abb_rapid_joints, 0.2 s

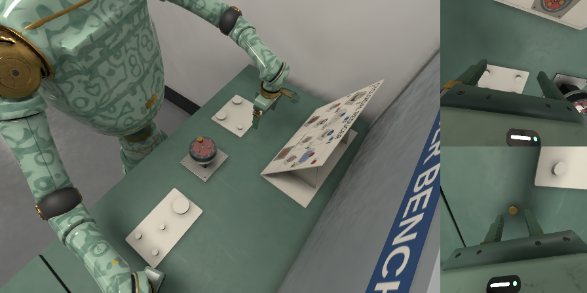R joints 18 27 11 78 162 122 -60, 413 -475 46, 0 1 -100, -4 100 1, 44. L joints 54 29 -61 83 92 -112 -115, 493 186 111, 0 0 -100, -27 -96 0, 108. Torso joints 437. Base. Camera 582 -405 806, -22 49 -84, 91 41 -1
T_ROB_R: MoveAbsJ [17.8,27.3,10.7,77.9,161.5,121.9,-59.6], vmax, fine, tool0;
T_ROB_R: g_MoveTo 44.2;
T_ROB_L: MoveAbsJ [53.8,29.0,-61.3,82.6,92.0,-111.6,-114.8], vmax, fine, tool0;
T_ROB_L: g_MoveTo 107.6;
Set_torso [437.1];
Set_base [0.0,0.0,0.0];

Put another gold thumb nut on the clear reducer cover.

T_ROB_R: MoveAbsJ [17.7,27.0,10.8,78.2,161.1,121.8,-59.5], vmax, fine, tool0;
T_ROB_R: g_MoveTo 38.3;
T_ROB_L: MoveAbsJ [53.8,29.0,-61.3,82.5,92.0,-111.6,-114.9], vmax, fine, tool0;
